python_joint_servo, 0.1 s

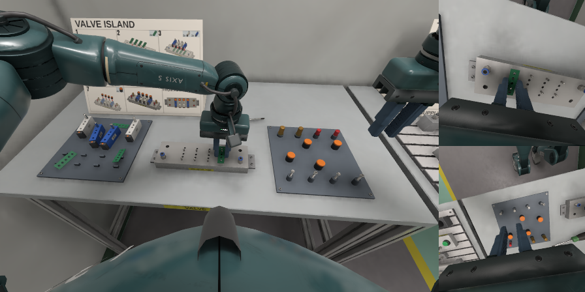R joints 138 68 -121 119 -69 95 -129, 363 -306 192, 0 0 -100, 7 100 0, 20. L joints 100 9 -108 89 -80 77 -107, 439 -6 36, 0 6 -100, 7 100 6, 17. Torso joints 358. Base. Head 0 48. Camera 108 0 429, 67 0 -74, 0 -100 0
right.servo_j([2.400, 1.192, -2.105, 2.072, -1.202, 1.657, -2.258])
right.gripper.move(0.020)
left.servo_j([1.744, 0.157, -1.890, 1.557, -1.400, 1.342, -1.862])
left.gripper.move(0.017)
torso.move(0.358)
base.move(0.000, 0.000, 0.000)
head.move(0.000, 0.838)

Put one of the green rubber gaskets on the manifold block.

left.servo_j([1.739, 0.156, -1.894, 1.556, -1.404, 1.338, -1.861])
left.gripper.move(0.012)
